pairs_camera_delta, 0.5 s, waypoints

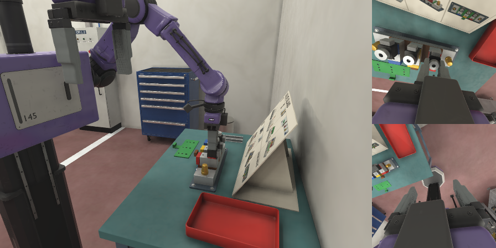R -137 -86 362, 2 94 35, -47 32 -82, 94. L 94 71 783, 1 94 35, -25 34 -90, 25. Base. Camera 468, -2 -94 -35

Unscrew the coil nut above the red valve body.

R: position x=-1 y=+0 z=+0 | L: position x=+0 y=-2 z=-1 rotation rx=-0.5 ry=-31.2 rz=-11.8 grip=-6 | base forward=+0 left=+0 turn_left=+0.0
